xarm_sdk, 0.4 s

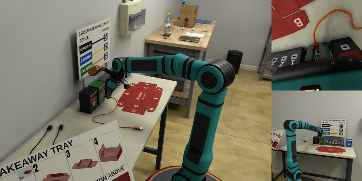R 170 -573 61, 18 -30 -94, 86 51 0, 16. Base. Camera 893 516 767, -58 -68 -45, -77 63 5
arm.set_servo_cartesian([170.0, -572.9, 60.9, -179.9, 20.3, 120.7])
arm.set_gripper_position(123)
base.move(0.0, 0.0, 0.0)

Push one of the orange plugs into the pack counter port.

arm.set_servo_cartesian([176.5, -586.8, 59.8, -179.9, 20.3, 120.8])
arm.set_gripper_position(0)
base.move(0.2, 0.1, 0.0)
